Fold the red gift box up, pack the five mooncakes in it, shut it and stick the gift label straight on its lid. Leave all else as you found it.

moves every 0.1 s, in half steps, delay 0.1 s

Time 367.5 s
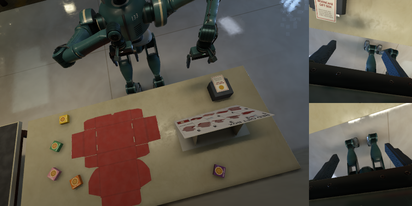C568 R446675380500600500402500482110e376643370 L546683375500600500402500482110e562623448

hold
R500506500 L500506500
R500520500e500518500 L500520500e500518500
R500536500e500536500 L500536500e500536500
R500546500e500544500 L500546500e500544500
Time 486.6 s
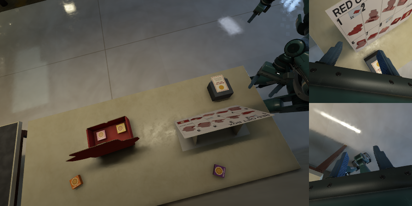C568 R654709480487599511563500577059e722669516 L609670321477589462415500552082e650636276

L463472392500488500500e544512464
L451490392501490498500e524524470
L445496392502490497500e509530476
L443498391501490498500
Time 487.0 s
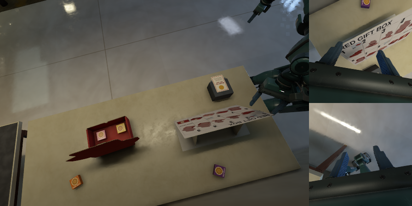C568 R654709480487599511563500577059e723669516 L600664297481590462410500544082e660639268

L443500386503490500500
L444504384503490500500e484536488
L444508387501490498500e474536494
L443516391502490497500e473522504
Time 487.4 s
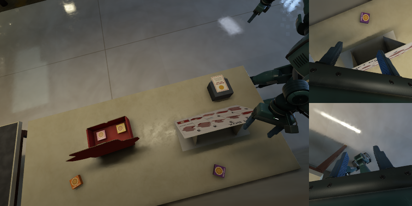C568 R654708480487599511563500577059e722669516 L589664272485592463407500537082e659646264

L444528397504490498500
L449550411503492500500
L453574421503496500500
L457596435503498500500
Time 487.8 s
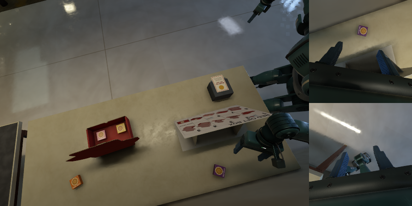C568 R654709480487599511563500577059e722669516 L577673251489594466405500531082e653650266

L463612447503500500500
L464616459503500500500e478546498
L466612465504500498500e473550504
L473616476e482540503
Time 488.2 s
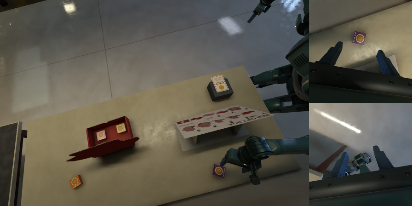C568 R654709480487599511563500577059e722669516 L569697240491595470405500530082e649658266

L481622485502500501500e491536498
L491608495
L497586500
L499550502
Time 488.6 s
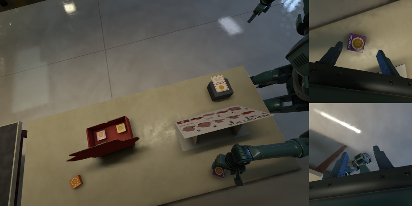C568 R654709480487599511563500577059e722669516 L566720237491595471405500530082e646666266

hold
hold
hold
L509534492
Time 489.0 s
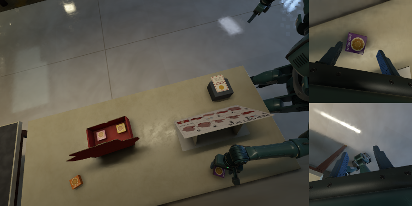C568 R654709480487599511563500577059e722669516 L566724238490595471405500530082e646668265

L517564485
L514570486
L506558492500500500471
L502532497
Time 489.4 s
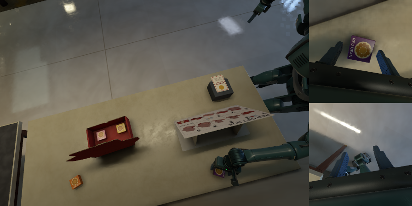C568 R654709480487599511563500577059e722669516 L569737235491595471405500530082e647671264

hold
hold
hold
L498500499500500500495
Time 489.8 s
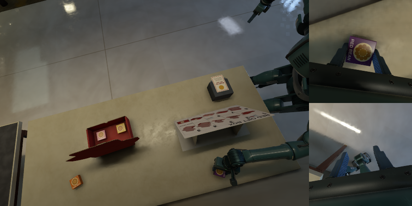C568 R654709480487599511563500577059e722669516 L569740235491595471405500530056e647673264

hold
hold
L500492500
L500460503
L500422503
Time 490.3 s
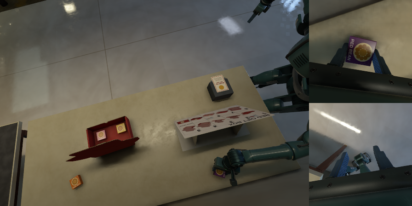C568 R654709480487599511563500577059e722669516 L569739235491595471405500530056e647673264

L500396503
L502384501
L505382504498500499500
L511386509
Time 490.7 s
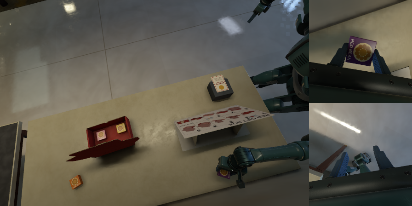C568 R654709480487599511563500577059e722669516 L569714235490595471405500530056e649666264

L513390518497500500500
L516392528
L521394535494500501500
L526398541494500501500
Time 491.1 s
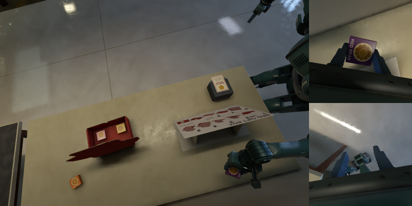C568 R654709480487599511563500577059e722669516 L572693239490595470405500531056e649661264

L533402549494500501500
L538408558494502501500
L542430566494504501500e520476498
L544450573496504502500e531462496
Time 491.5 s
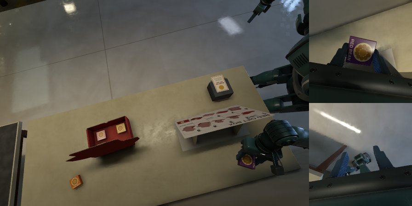C568 R654709480487599511563500577059e722669516 L579671250488593465405500532056e652655265

L549470583496506502500e541458494
L553490594497508500500e541464494
L551502599498508499500e531468499
L549502605497510500500e519466508
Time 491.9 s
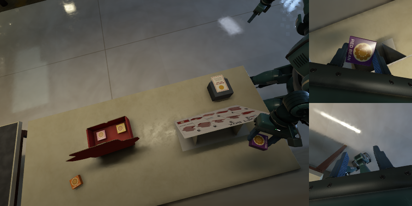C568 R654709480487599511563500577059e722669516 L589663268485591462407499536056e660647263

L549500608497510500500e513466513
L551502609497510500500e503466518
L551502607497510500500e500464523
L551502607498510499500e493462528
